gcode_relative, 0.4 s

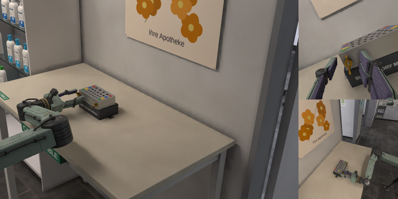R 879 304 72, 100 -1 0, -1 -91 -41, 46. Base. Camera 35 -1070 837, 62 65 -44, 74 -68 4

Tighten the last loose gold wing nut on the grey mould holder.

G91 G1 X-7.5 Y-32.4 Z14.9 A-8.2 B5.7 C0.4 S45.7
